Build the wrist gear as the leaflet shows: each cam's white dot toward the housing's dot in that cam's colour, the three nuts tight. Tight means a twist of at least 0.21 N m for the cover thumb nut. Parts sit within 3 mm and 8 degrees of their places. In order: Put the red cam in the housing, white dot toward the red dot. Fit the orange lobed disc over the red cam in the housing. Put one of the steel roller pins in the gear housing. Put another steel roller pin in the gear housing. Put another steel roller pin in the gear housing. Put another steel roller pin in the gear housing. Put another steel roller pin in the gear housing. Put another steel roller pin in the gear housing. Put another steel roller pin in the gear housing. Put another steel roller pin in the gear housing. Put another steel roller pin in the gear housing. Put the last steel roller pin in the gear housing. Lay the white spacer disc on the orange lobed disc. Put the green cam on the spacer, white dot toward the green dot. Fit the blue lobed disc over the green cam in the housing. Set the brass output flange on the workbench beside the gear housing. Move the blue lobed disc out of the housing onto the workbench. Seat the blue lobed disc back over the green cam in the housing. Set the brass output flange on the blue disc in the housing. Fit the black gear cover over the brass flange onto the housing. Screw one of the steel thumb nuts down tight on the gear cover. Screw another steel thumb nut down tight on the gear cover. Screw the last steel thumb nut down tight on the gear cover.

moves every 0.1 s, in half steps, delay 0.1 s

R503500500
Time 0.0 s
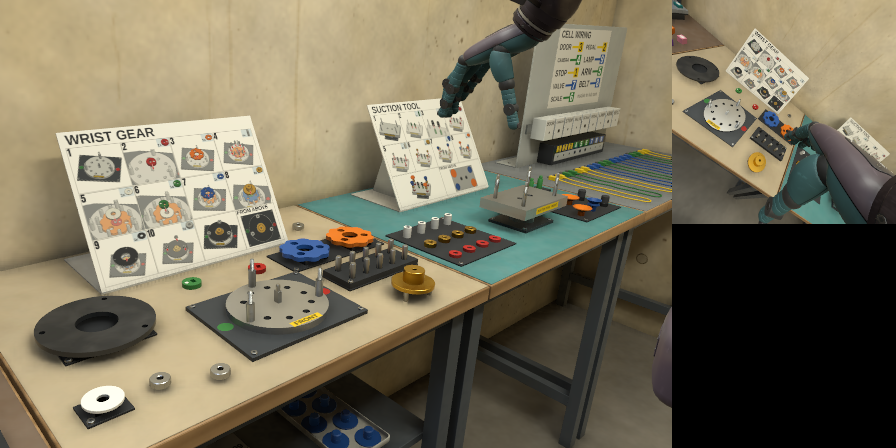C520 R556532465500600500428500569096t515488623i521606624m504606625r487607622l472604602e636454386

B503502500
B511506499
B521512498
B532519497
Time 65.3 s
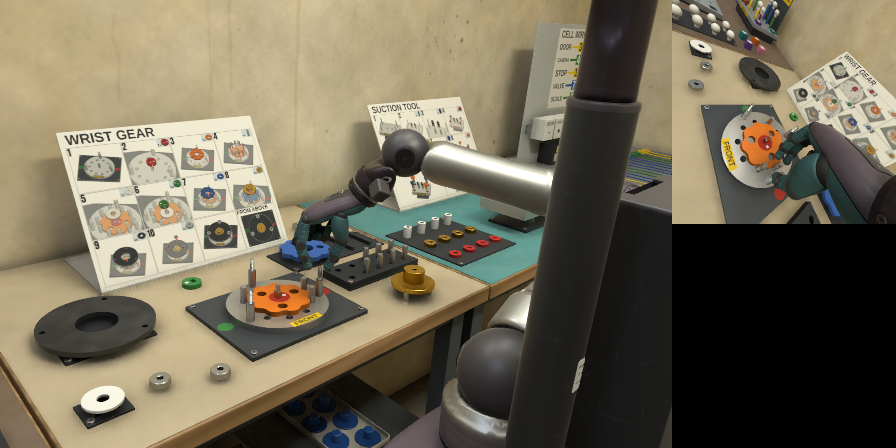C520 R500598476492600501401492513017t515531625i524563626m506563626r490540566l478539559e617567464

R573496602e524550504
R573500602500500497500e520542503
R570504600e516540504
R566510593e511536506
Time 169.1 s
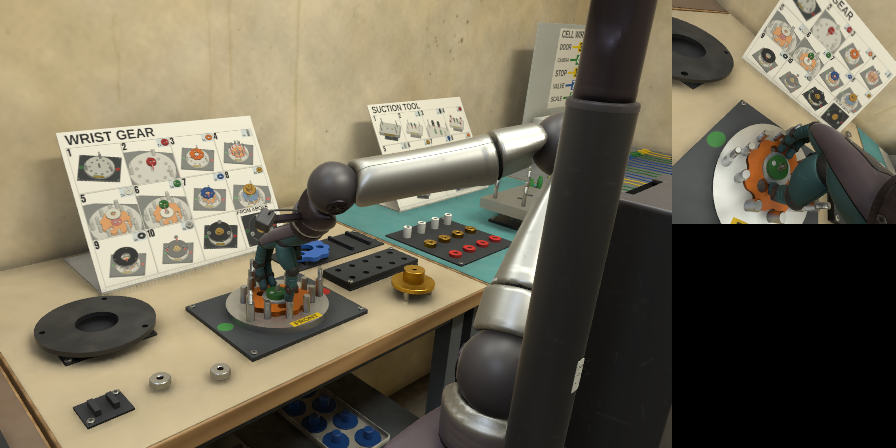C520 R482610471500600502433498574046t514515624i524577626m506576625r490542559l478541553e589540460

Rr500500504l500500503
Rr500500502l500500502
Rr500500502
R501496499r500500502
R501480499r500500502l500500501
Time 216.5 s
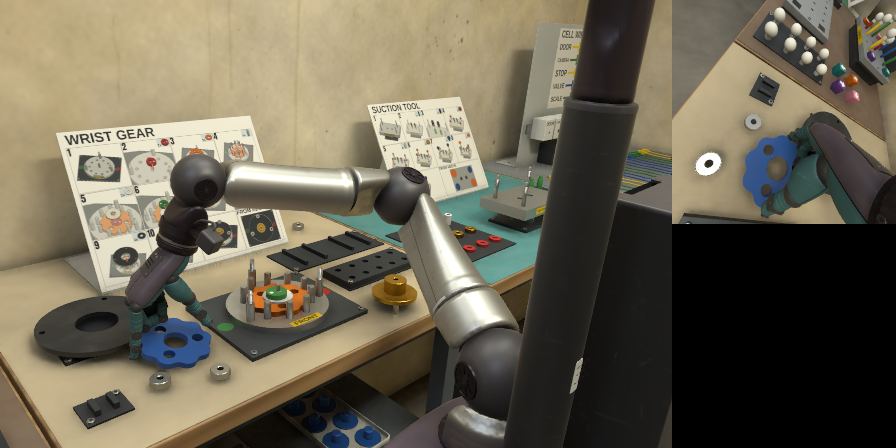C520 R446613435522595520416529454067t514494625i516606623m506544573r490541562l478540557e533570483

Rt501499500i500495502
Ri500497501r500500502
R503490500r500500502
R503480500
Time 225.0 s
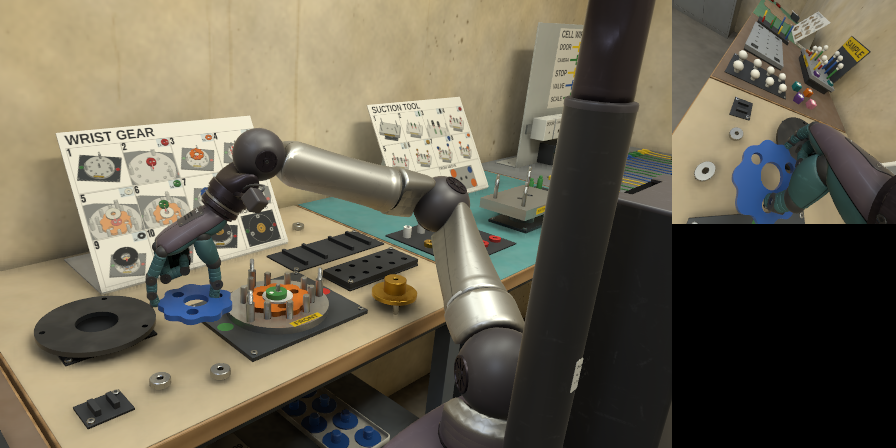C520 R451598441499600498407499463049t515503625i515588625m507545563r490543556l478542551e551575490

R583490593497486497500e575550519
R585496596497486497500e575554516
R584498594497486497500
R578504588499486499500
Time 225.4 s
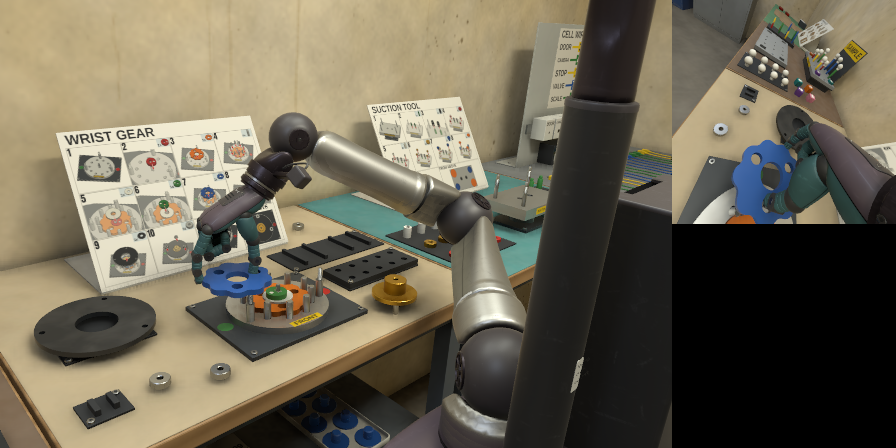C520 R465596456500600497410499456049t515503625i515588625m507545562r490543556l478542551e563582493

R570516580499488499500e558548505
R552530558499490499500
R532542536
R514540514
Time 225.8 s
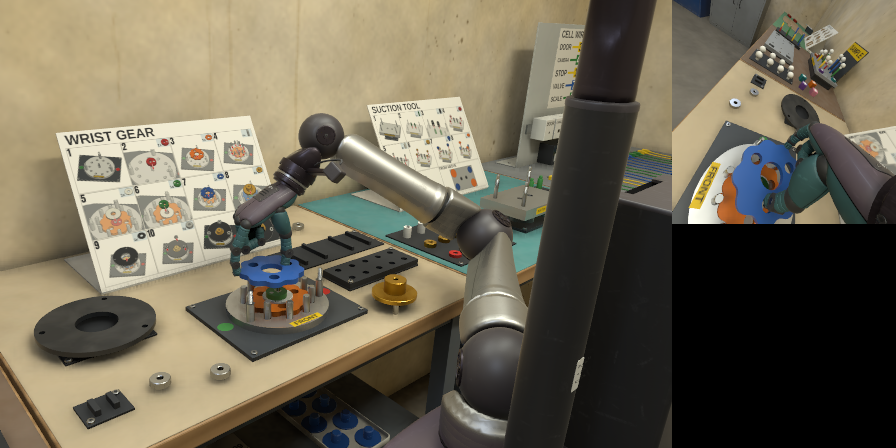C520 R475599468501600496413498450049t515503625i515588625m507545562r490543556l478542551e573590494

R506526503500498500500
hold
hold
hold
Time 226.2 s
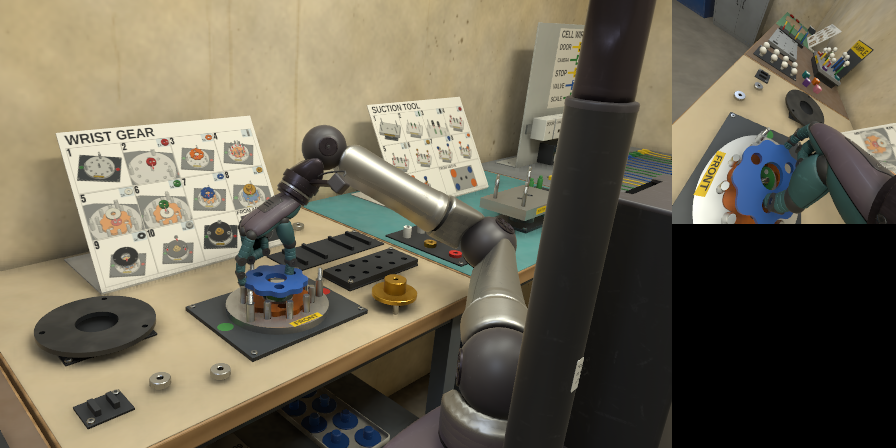C520 R477603470501600495414498449049t515503625i515588625m507545562r490543556l478542551e576594494

hold
R501500499500502497500
R501500501499506496500
R501500501496508496500
R501504501
R500506500499502499500
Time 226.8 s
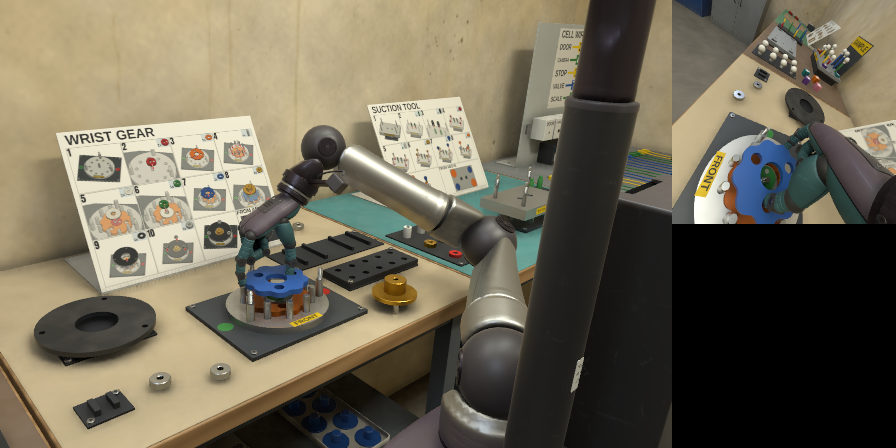C520 R477603470502600495413499451049t515503625i515588625m507545562r490543556l478542551e576593494

R501508499
R501508499
R501510499
R501510499
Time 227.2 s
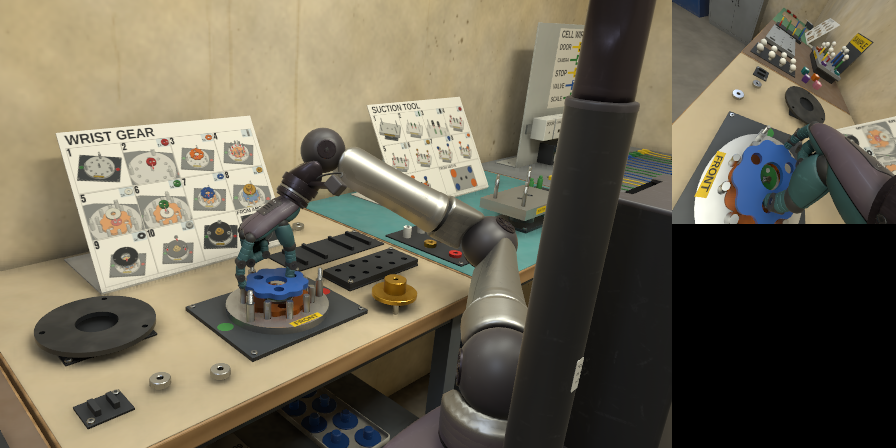C520 R477605470503600494412500452049t515503625i515588625m507545562r490543556l478542551e576594494

R501510499
R501508499e499510501
R500506500e499510501
Re496506501
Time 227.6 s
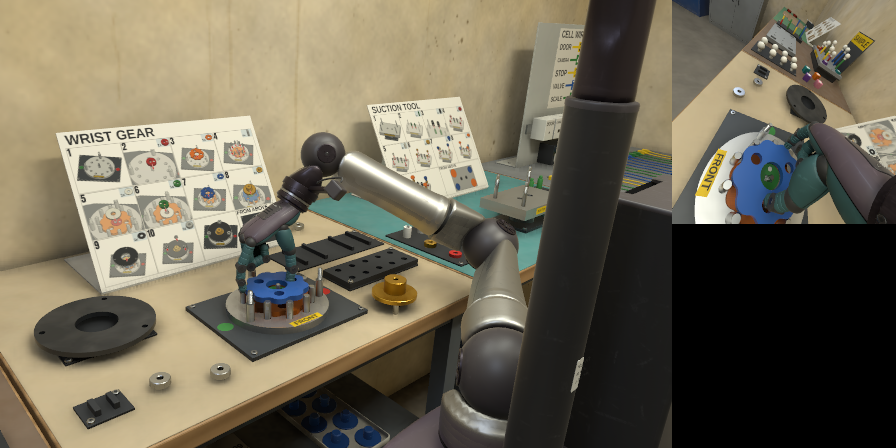C520 R477607470503600494412500452049t515503625i515588625m507545562r490543556l478542551e577595494

R499502499
R500500497
R501502496
hold
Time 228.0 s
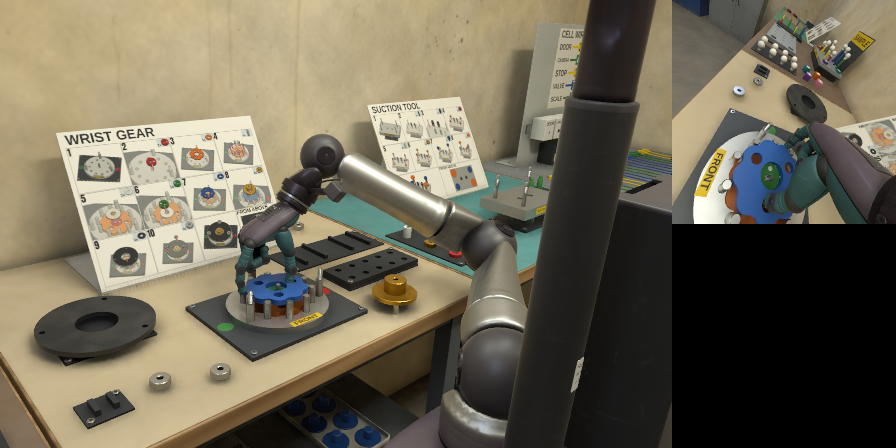C520 R476607470503600494412500452049t515503625i515588625m507545562r490543556l478542551e576596494

R504500499
R503502500
R501504499
R500508497
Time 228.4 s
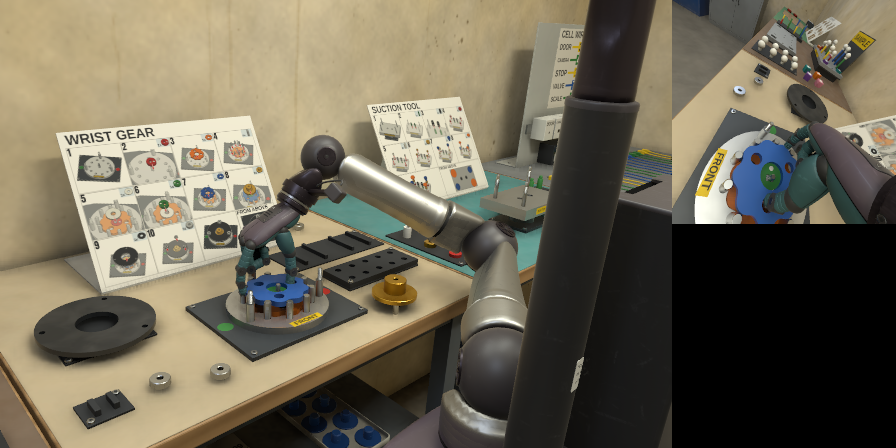C520 R477608470503600494412500452049t515503625i515588625m507545562r490543556l478542551e577596494

R500510497
R501508499
hold
hold
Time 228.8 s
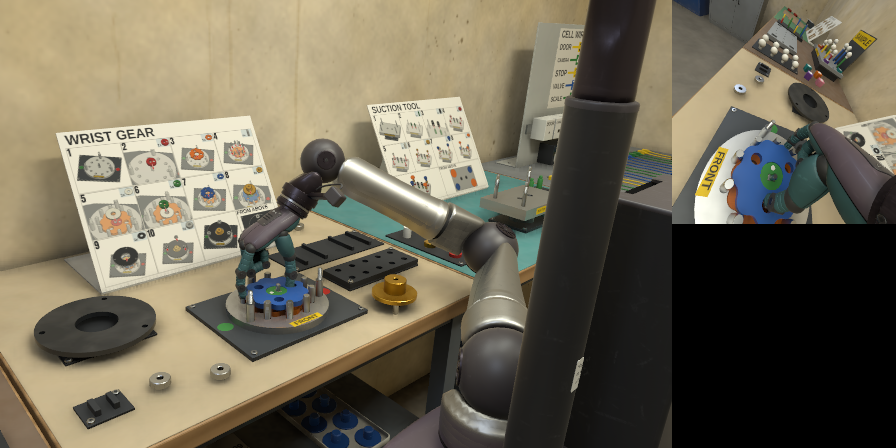C520 R477609470503600494412500452049t515503625i515588625m507545562r490543556l478542551e577597494

hold
R500500500t501515500i501486500
Rt499500500i500499500
Rt500498500i500502500
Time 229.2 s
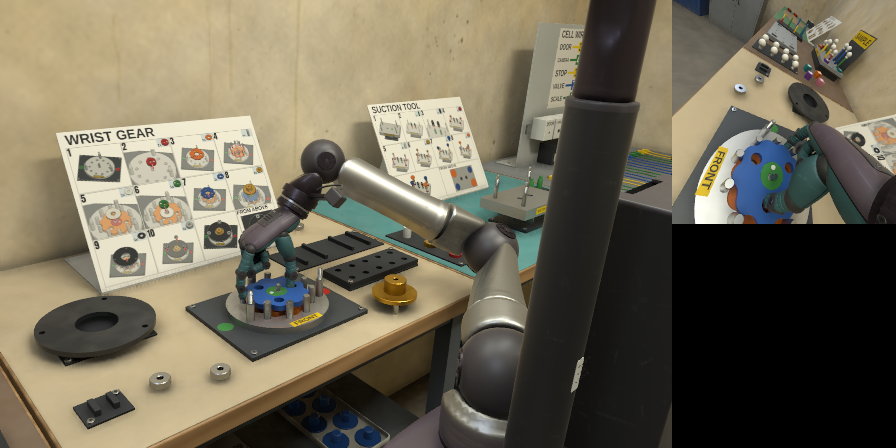C520 R477610470503600494412500452049t515502625i515588625m507545562r490543556l478542551e577597494

Rt500496500i500504500
hold
hold
Ri500502500m500500501r500499501l500500501
Ri500502500
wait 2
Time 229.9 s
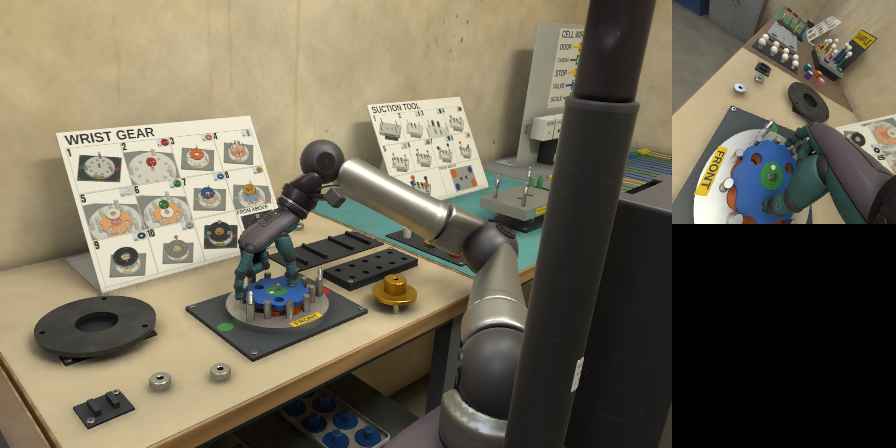C520 R477610470503600494412500452056t514499625i515594625m507545563r490542557l478542552e577597494

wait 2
R501482499
R503462497500504500500e499482499
R514438500501516501500m500499501r500500501l500499501e510464493
R528430503501530501500t500501500m500499505r500500502e534456486
R555442510503540500500m500498507r500498506l501498503e570458477
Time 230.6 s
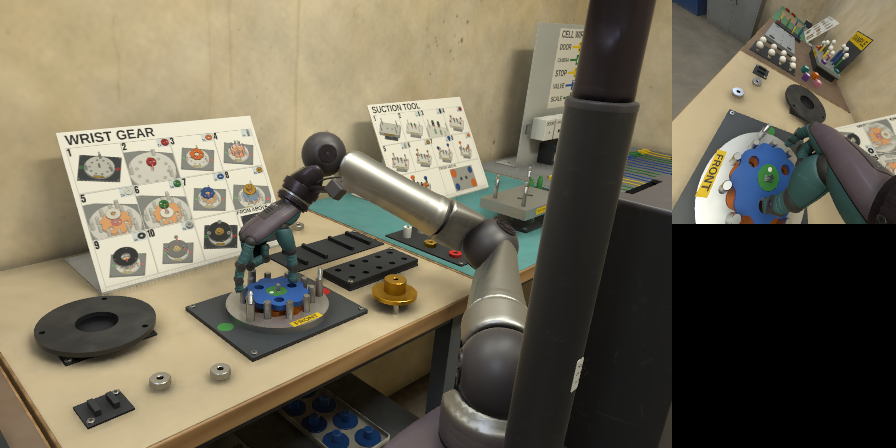C520 R477605470503600494411500454056t515498625i515594625m507545563r490542557l478541552e577594494

R576462515503546500500m500499507l501499503e592470468
R589482519503548500500m500500506r500500504e608486461
R595492519503548500500r500500502l500500502
R596498521503548500500r500500502
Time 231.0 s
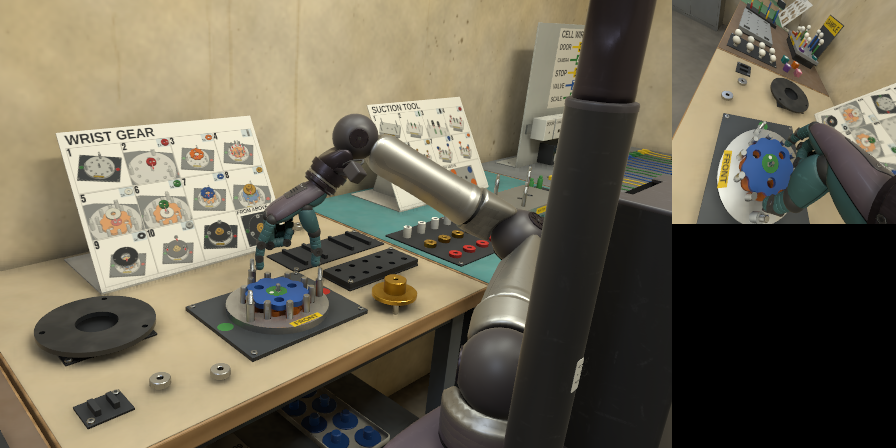C520 R488597473501600495403500477054t515499625i515594625m507543572r490541563l478540556e590589489

R597500519503546500500t500499500m500500501r500500502l500500502
R597500519503546500500r500500502e601502437
R597500519503546500500l501500502e595502432
R597498519504548499500r500499501e588504430
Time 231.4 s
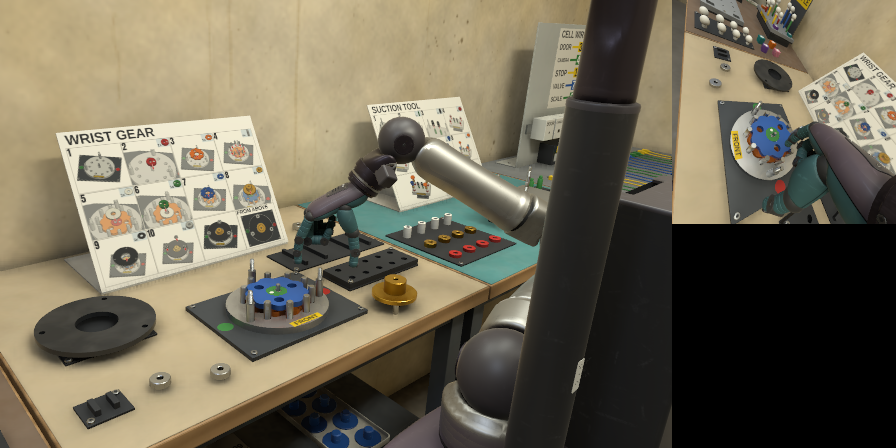C520 R503597476499600497400499504055t515499625i515594625m507543574r490541565l478540558e609588480

R596500521504548499500e586504424
R595500519503548497500
R593504518503546497500
R579516515503542497500
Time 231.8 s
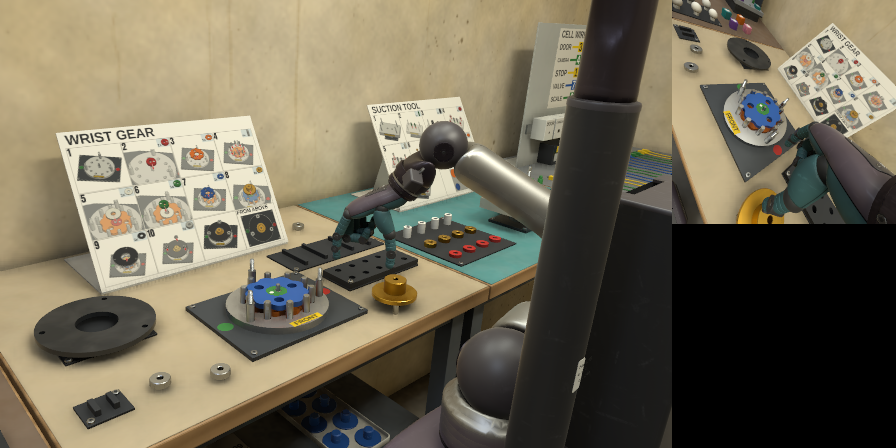C520 R519597480499600499405499532055t515498625i515594625m507543574r490540566l479540559e624589468

R561530510501534499500
R535528507501522499500
hold
hold
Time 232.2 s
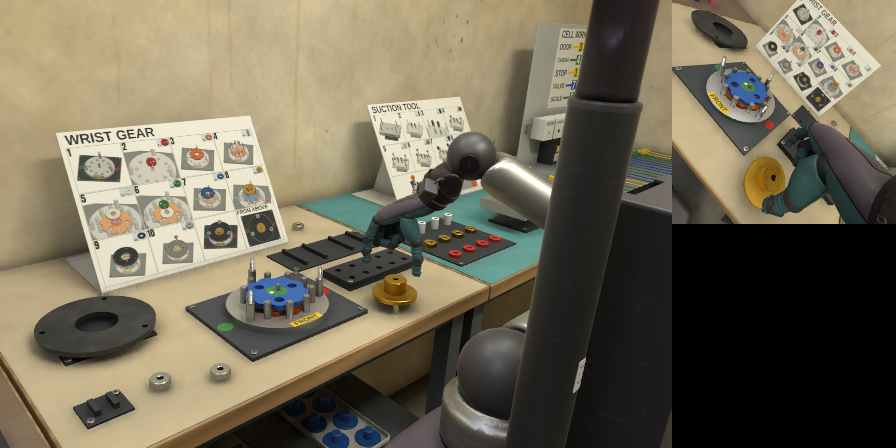C520 R531601482499600500414500551055t515498625i515594625m507543574r490540566l479540559e633591457

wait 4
R499500499
hold
hold
R499500499i501501500m500500501
Rt500498500i503504500m499501512
Rt501494500i506508500m498511533
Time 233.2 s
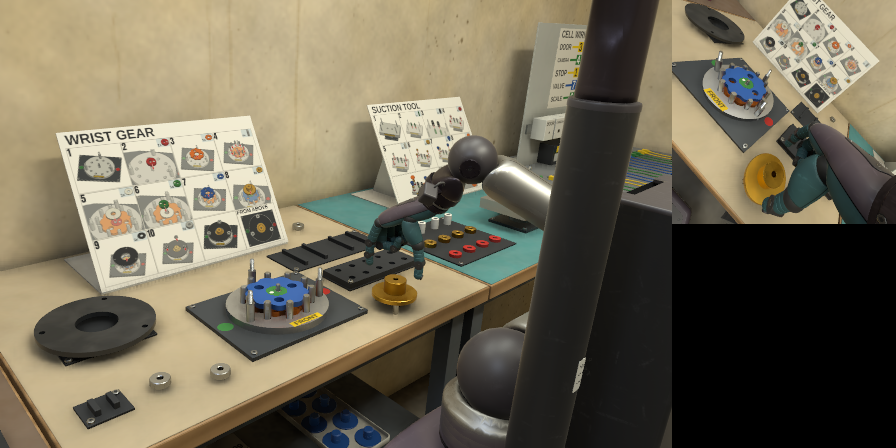C520 R531602483500600500415500552055t515498625i515594625m507543574r490540566l479540559e634591456

Rt501491499i506510499m499540547
Rt500492499i506507499m501559538
Rm502545518
Rm501526502
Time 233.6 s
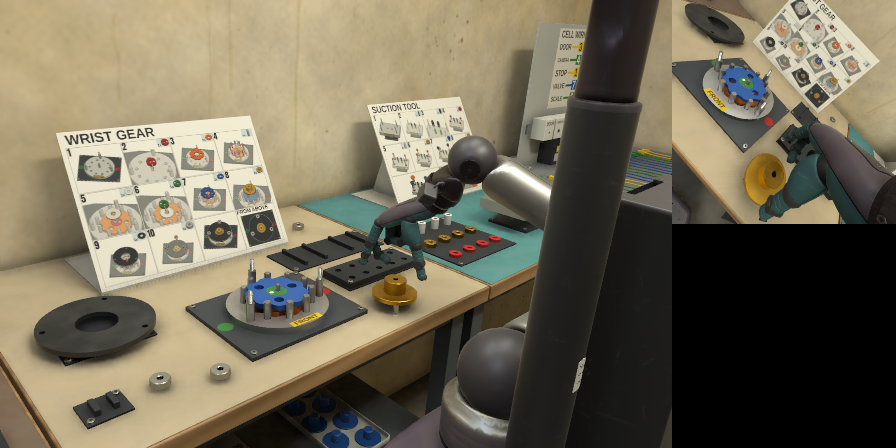C520 R531602483500600500415500552086t515490624i522605625m505577623r490540566l479540559e633591456

Rt500499500m500511500
Rm500507500
R501494499500506500500
R504486499500518500500e500480492
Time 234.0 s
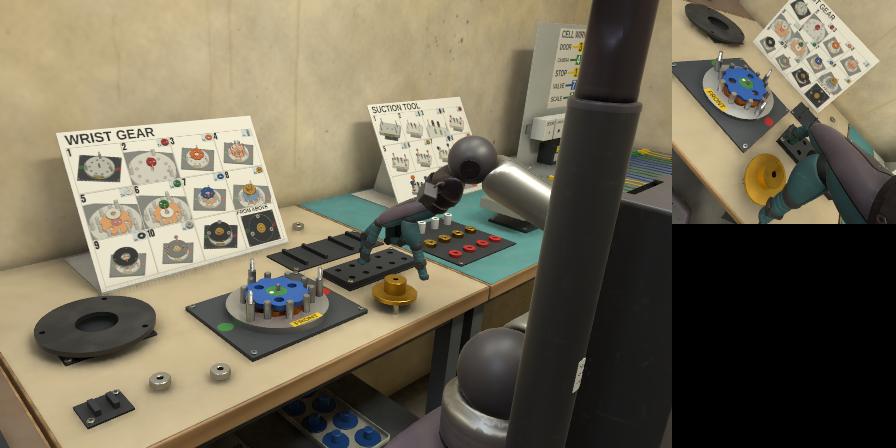C520 R531602483500600500415500552096t515488623i523605625m506605626r490540566l479540559e633591456

R507486499500528500500
R510500499500534500500
R510510499500528500500
R507510499500518500500
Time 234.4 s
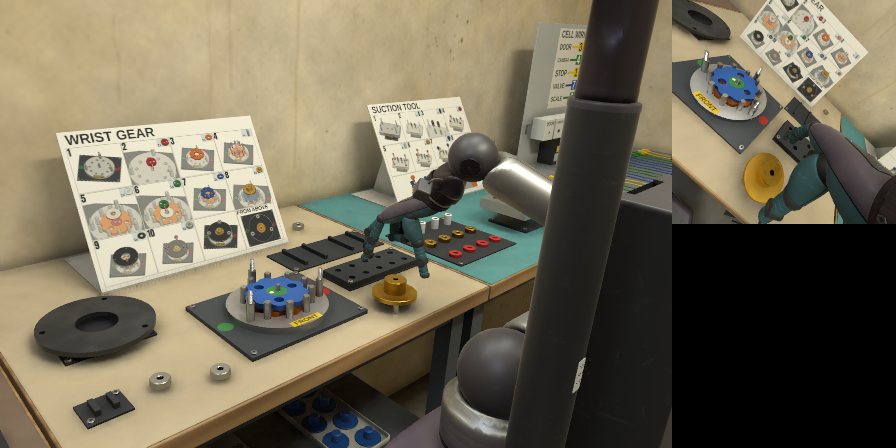C520 R532600483500600500422500562096t515488623i523605625m506606625r490540566l479540559e634587453

R503506500
hold
hold
hold
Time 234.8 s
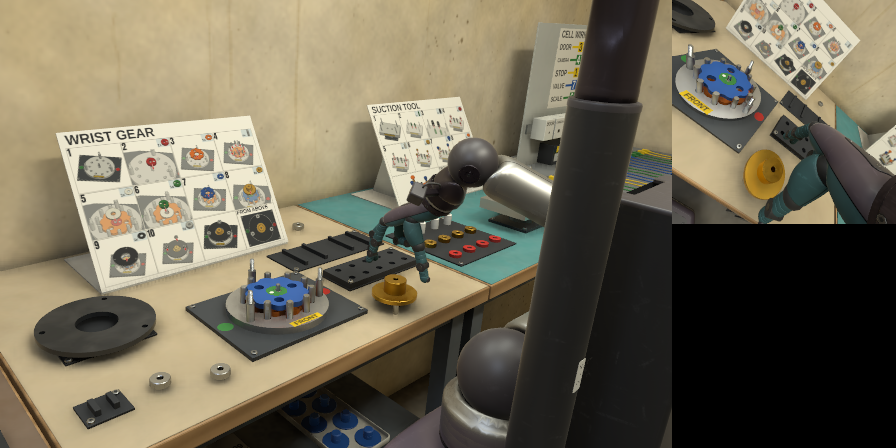C520 R533602483500600500427500568096t515488623i523605625m506606625r490540566l479540559e635585451

R499506499t500510502i500494501m500494500
R499512499t500516502i500488501m500488500
R499522499t500515501i500489500m500488500
R499528499t500510500m500488500
R499530499t500509499i500493499m500488500
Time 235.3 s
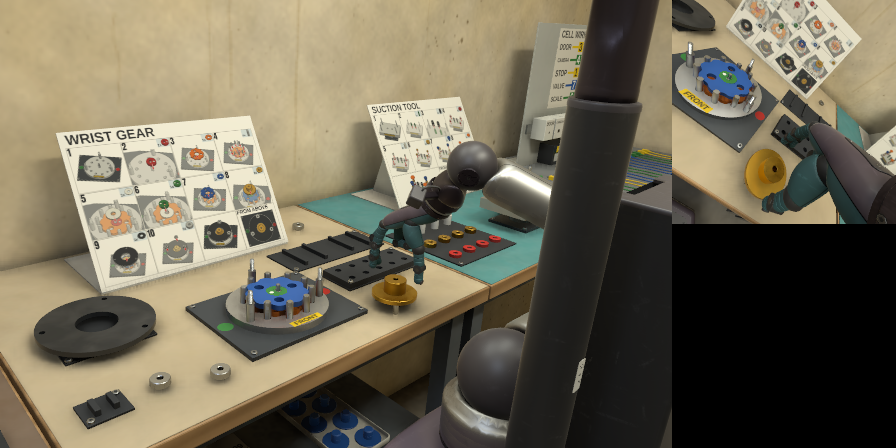C520 R533603483500600500427500568078t515502625i523593626m506596625r490540566l479540559e635586451

R501526499t500505500i500490500m500489500
R500520497t500505500i500495500m500495500
R499514499t500503500i500495500m500497500
Rt500504500i500499500e501510504
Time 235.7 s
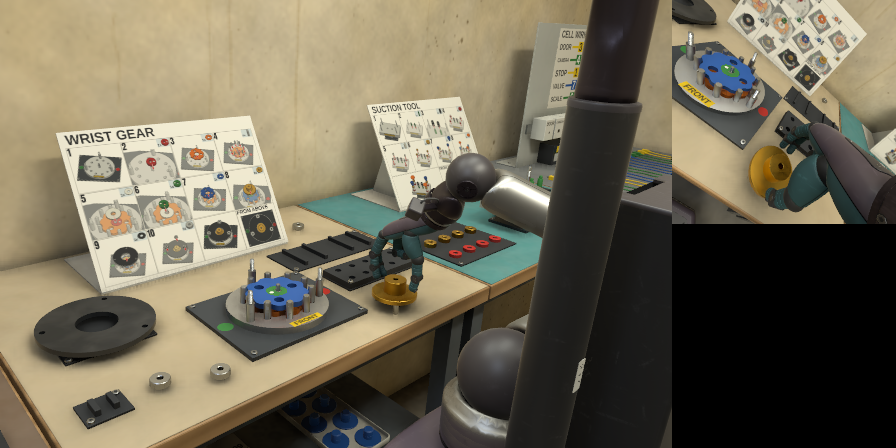C520 R533608483500600500427500568059t515510625i523584625m506583626r490540566l479540559e636588450

R500504500t501512499i500494500m500494499r500501498l500500499
Rt500504500i500498500m500497500r500500499l500499500
Rt500498500m500501500r500500501l500500501
Rm500503500r500500501l500500501
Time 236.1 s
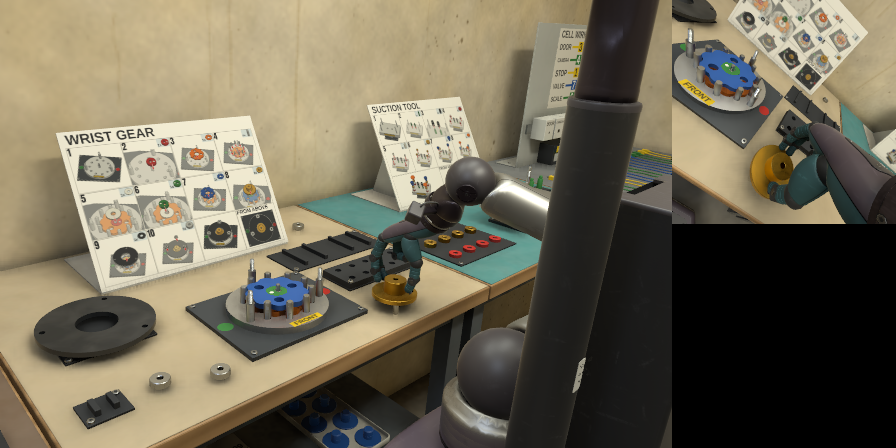C520 R533609483500600500427500568047t516518624i523580625m506579625r490541565l479539558e636590451

hold
Rt500505500i500495500m500495500
Rt500505500m500495500
Rt500505500m500495500
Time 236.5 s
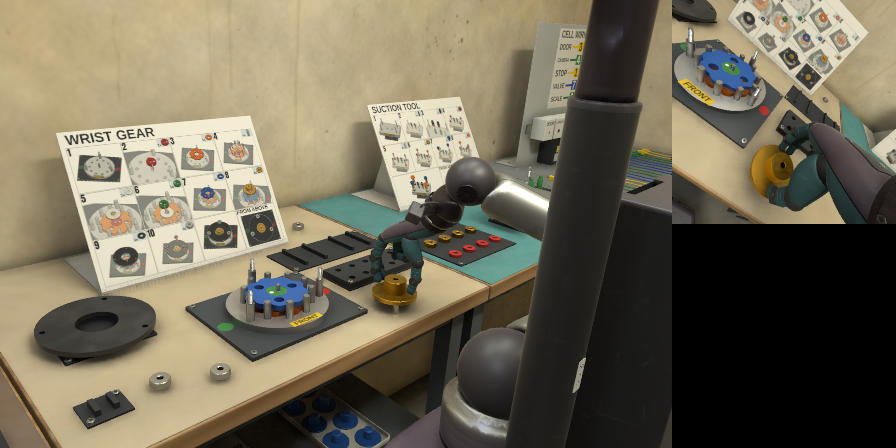C520 R533609483500600500427500568052t515513624i523580625m506581625r490540566l479539559e636590451

Rt500504500i500495500m500495500
Rt500504500i500495500m500495500
Rt500504500i500495500m500495500
Rt500504500i500495500m500495500
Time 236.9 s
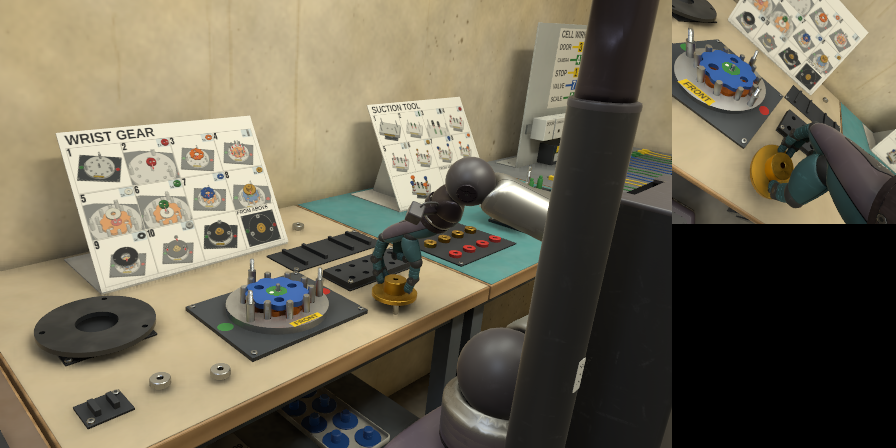C520 R533609483500600500427500568039t515520625i523573625m506574625r490540566l479539559e636590451

Rt500504500i501500500m500495500
Rt500504499i500498499m500499499
Rt501513497i499493498m500495498r500500498l500500498
Rt501518495i499490498m500492497r500500497l501500497
hold
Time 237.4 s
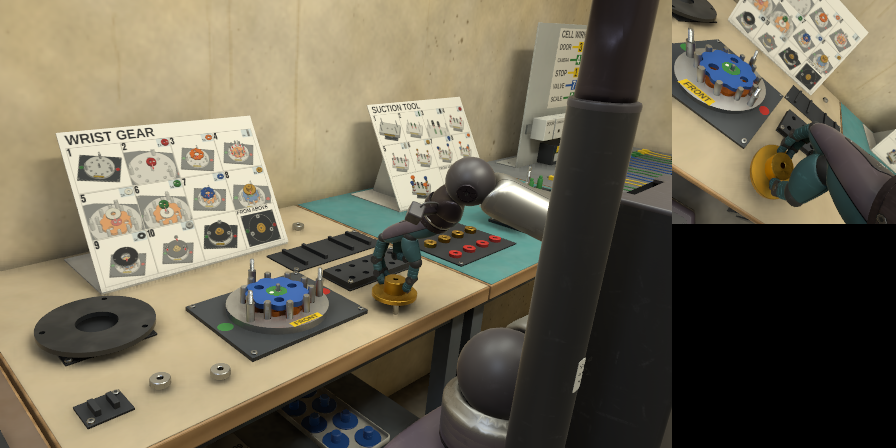C520 R533609483500600500427500568033t515523624i524571625m506571625r490540565l478539558e636590451

Rt501517496i499490498m500491497r500500497l501501497
Rt501517496r500500497
R499496499l500500498
R499480499t501518496r500500497l500500498
R499458499500498500500
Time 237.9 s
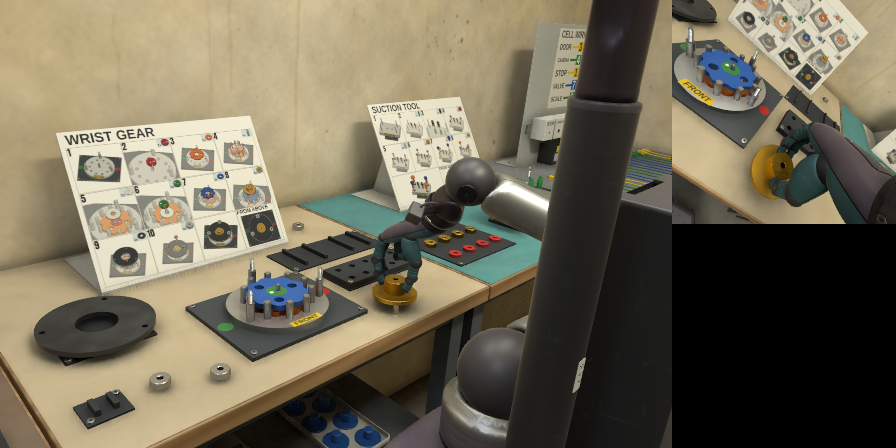C520 R533609483500600500427500568032t515523624i524571625m506570625r490540561l479540555e636590451

R493424499500496500500t502519495i498490498r500501497l500501498
R486402497500492500500t502522494i498488497m500490497l500501498e473448521
R462394490500490500500t502524493i498487497m500489496r500501498e456432535
R434402484500490500500t502525492m500488496e443422545
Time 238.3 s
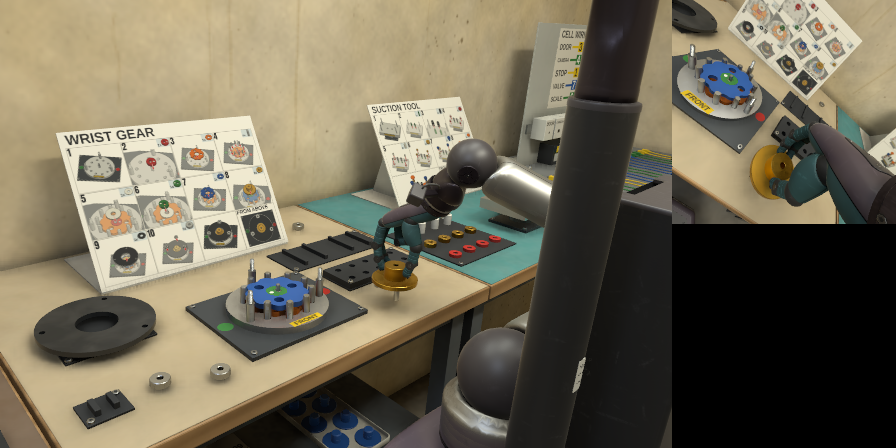C520 R532600483500600500426500567032t515523624i524571625m506570625r490541558l479541552e634584452

R403432475500490500500r499501499l500501499e426416553
R380464469500488500500e415418556
R367486468500488500500e406424556
R363494466501488501500r500501499e399426551
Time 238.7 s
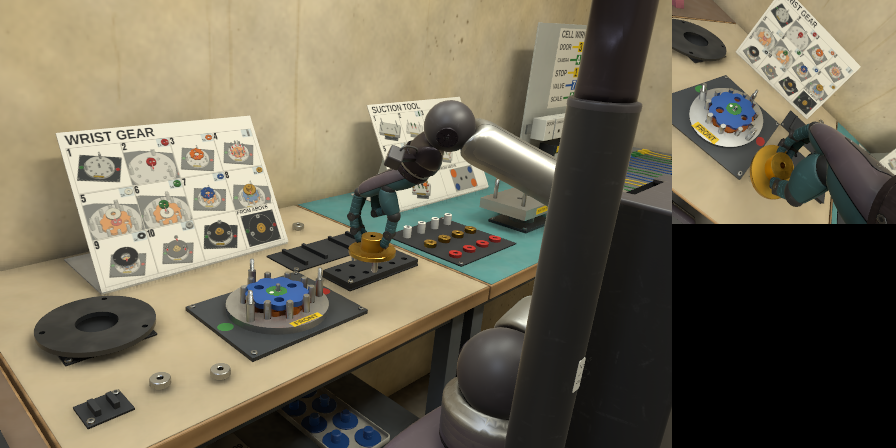C520 R519588479500600500422501562032t515524624i524571625m506570625r490542557l478542551e623571460

R363496466501490501500e392428544
R366498466501490501500e391434537
R380510469501490501500e398448530
R398526474501490501500
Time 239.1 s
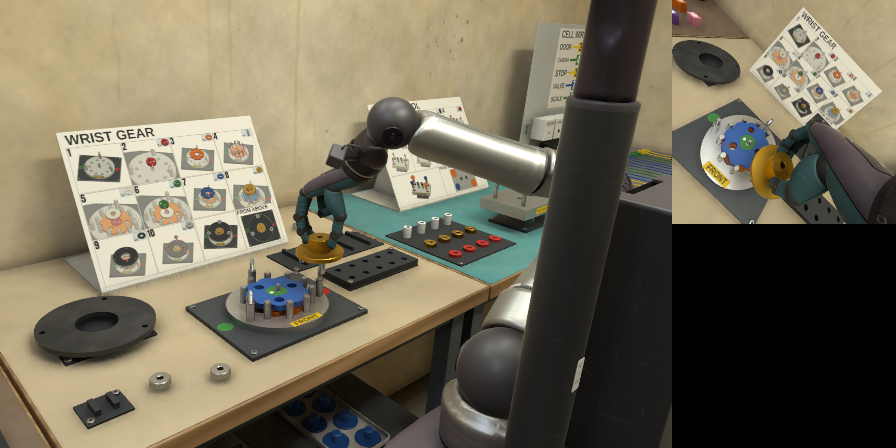C520 R496588474501600500418501557032t515524624i524571625m506570625r490543556l478542551e606559468

R432542482
R462548490500494503500
R486538494
hold
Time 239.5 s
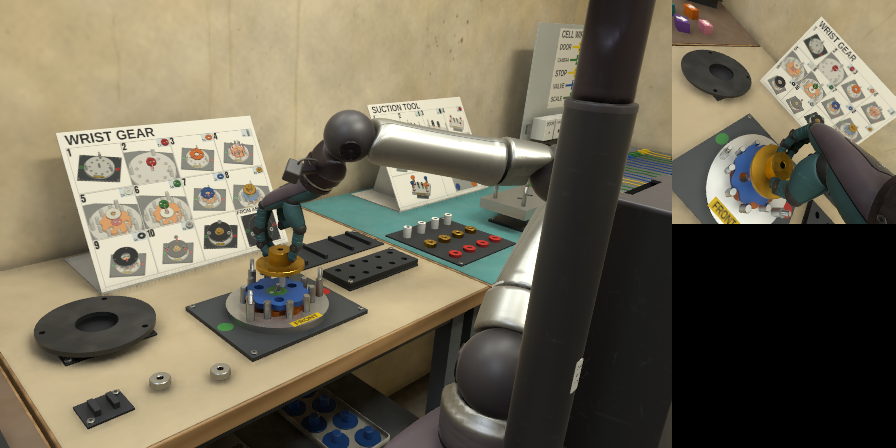C520 R482594471501600500415500553031t515524624i524571625m506570625r490543556l478542551e594554471

hold
R501498499500500500500
hold
hold
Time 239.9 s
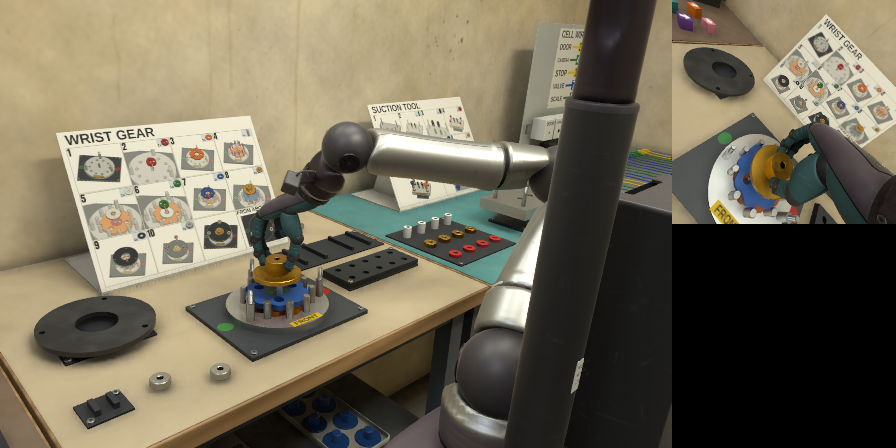C520 R482597471500600500415500552031t515524624i524571625m506570625r490543556l478542551e594555472

hold
hold
R503494500
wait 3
Rt503524493i498486496
R504498499499500501500
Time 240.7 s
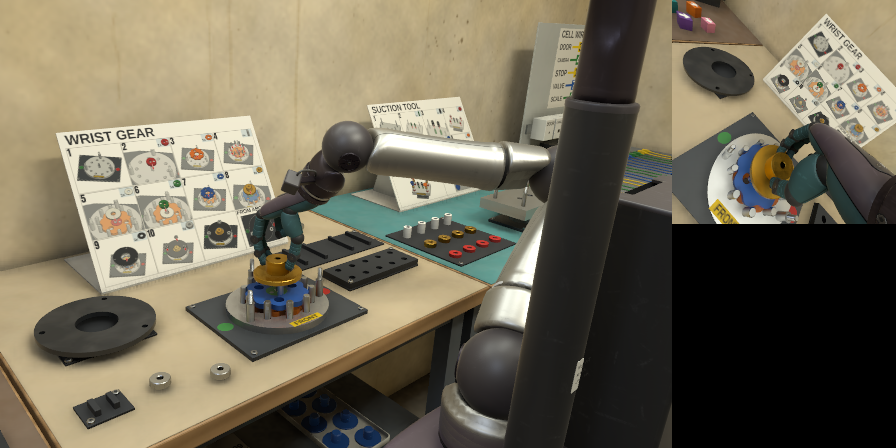C520 R482597471500600500415500552031t515524624i524571625m506570625r490543556l478542551e594555472

R504500499497500503500
R504504499
R504506499499500504500
R501508499
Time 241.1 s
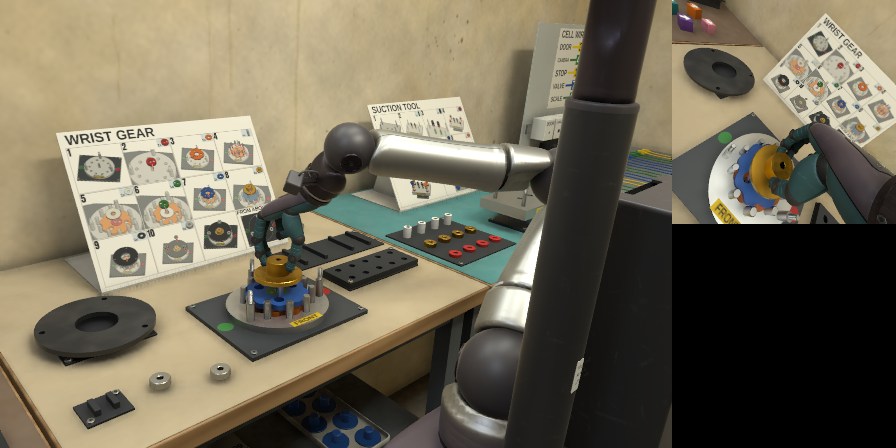C520 R482597471499600499415500552032t516524624i524570625m506570625r490543556l478542551e595556472

R501508499
R500508497500500500500
R501508499
R501508499
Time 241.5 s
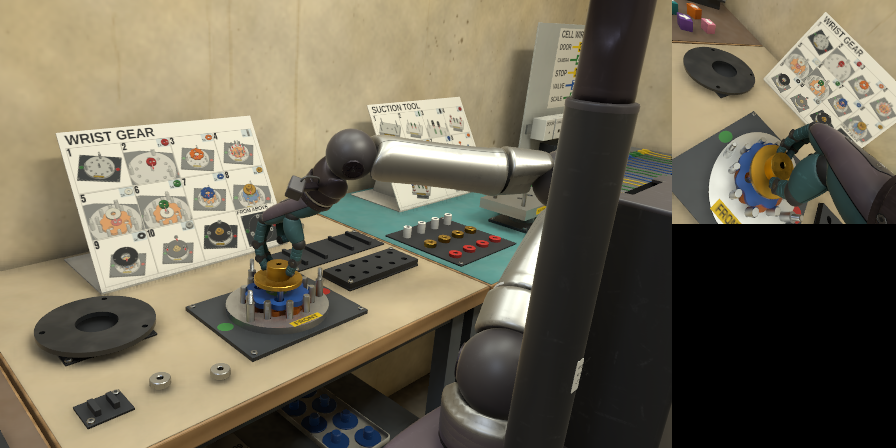C520 R482599471498600498415499552032t516524624i524570625m506570625r490543556l478542551e596557473

R501508499e500506506
R501508499e500506506
R501508499e500506506
R501508499
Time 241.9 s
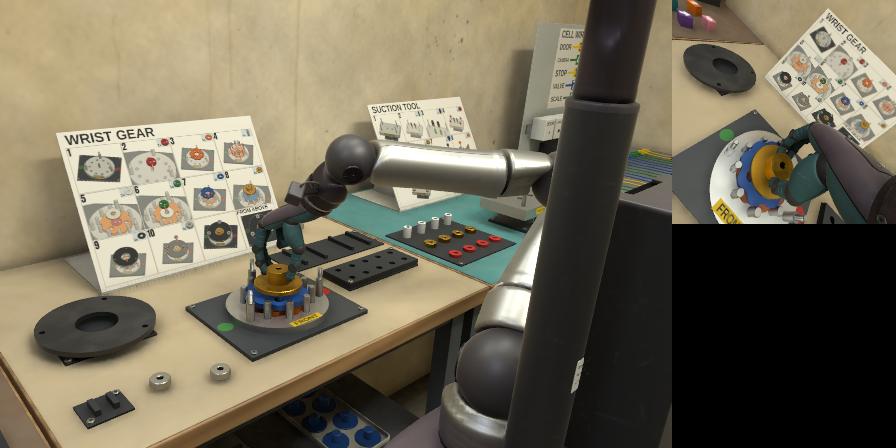C520 R482601471498600498415499552032t516524624i524570625m506570625r490543556l478542551e596558473

R501508499
hold
hold
hold
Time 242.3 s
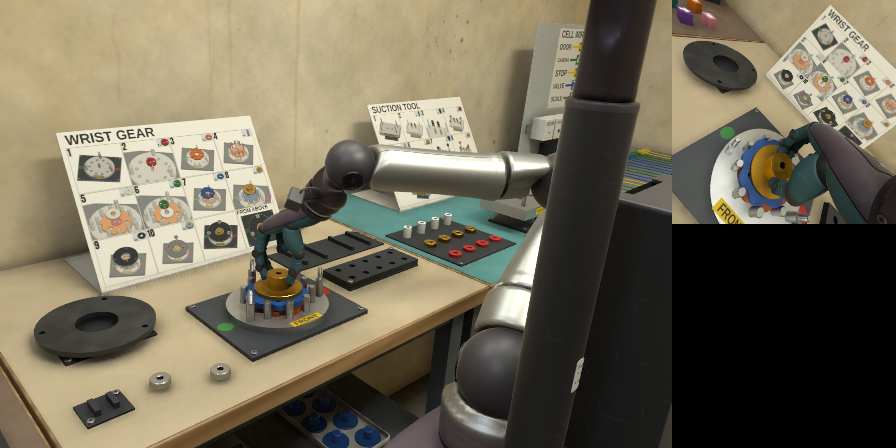C520 R482603471498600498415499552031t516524624i524570625m506570625r490543556l478542551e596558474

hold
R501500499t501518495i498490498m500491497
Rt500506499i499497499m500497499
Rt500499500i500501500m500501500
Rt500497500i500503500m500503500
Rt500495500i500505500m500505500
Rt500483500i500517500m500517500r500500503l501498502
Rt499482500i500517500m500517500r500499504l501497504
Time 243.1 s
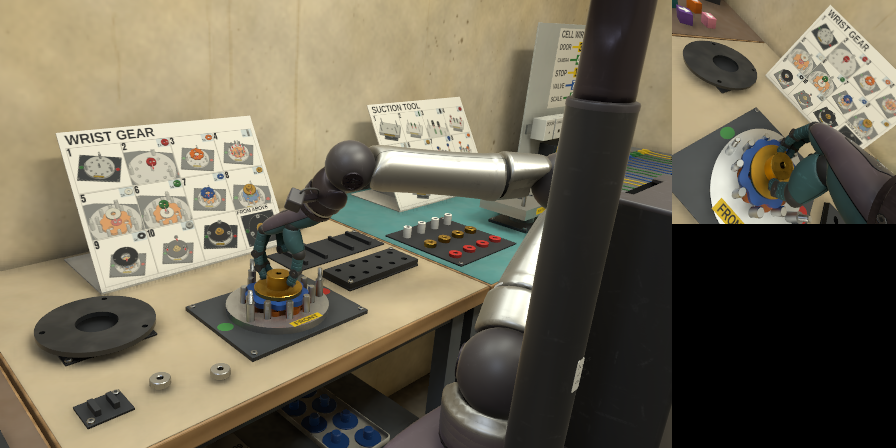C520 R482603471498600498415499552038t516520624i524574625m506573625r490543556l478542551e596558474

Rt499487500i500512500r500498507l500499504
Ri500503500m500504500r500499504l500499503
Rr500500504
Rt500501500r500500502l500500502
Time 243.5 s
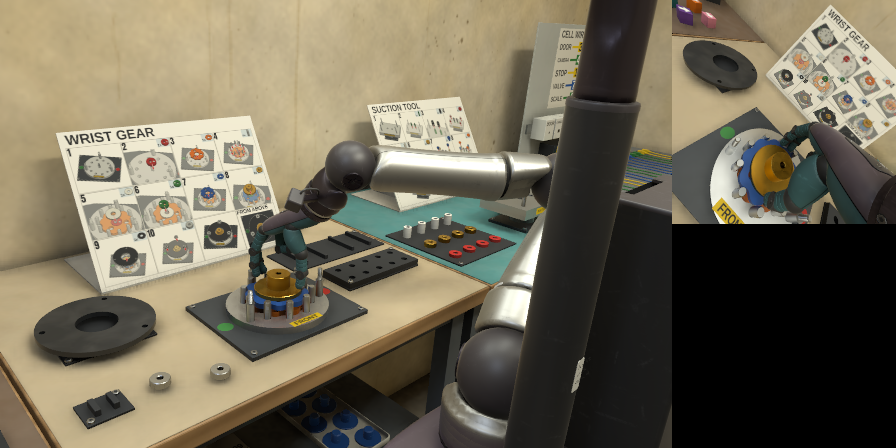C520 R482604471498600498415499552071t515504625i524590626m506590625r490541562l478540555e596558474

R500498497t500501500r500500502l500500502
R500494497r500500502
R500478497l501500502
R496462496r500499501
R472458483r500499501
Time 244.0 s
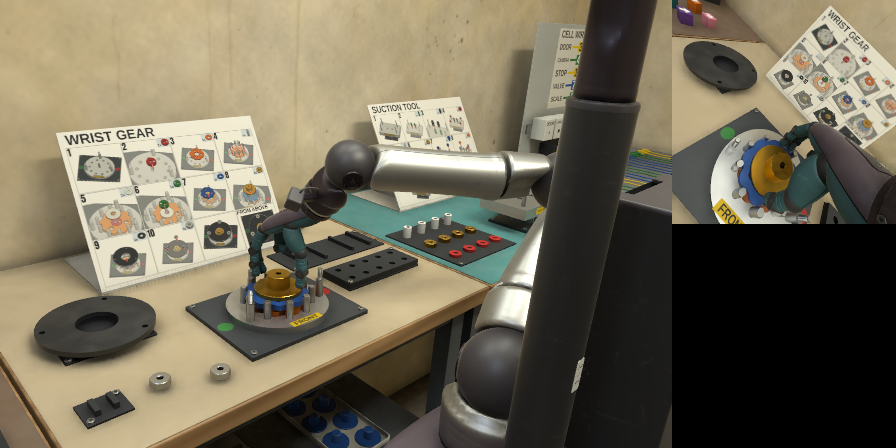C520 R482603471498600498415499552070t515504625i524589626m506589625r490541565l478539558e596558473

R441464466l500500501e434458498
R410476445503502500500e401446496
R390486437e380442492
R382494431e370444485
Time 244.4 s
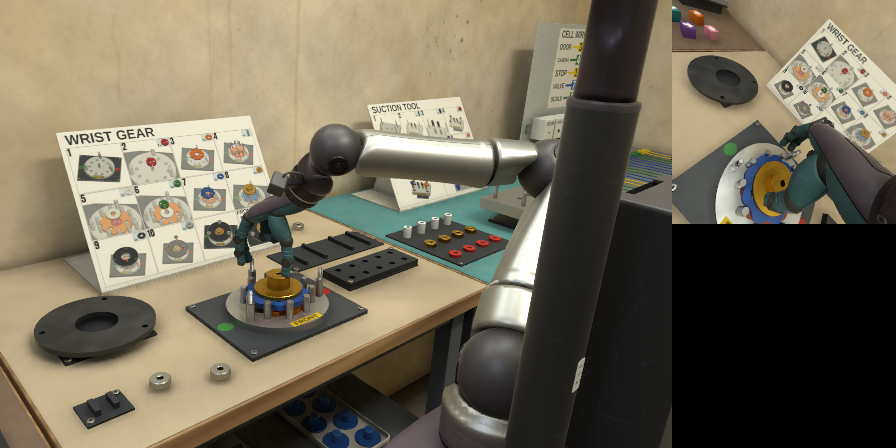C520 R474597466498600498415499552070t515504625i524589626m506589625r490540566l479539559e587552473

R378498430503502503500e367450479
R379498428e364460473
R379498428e364470471
R379498428503500503500e363482469
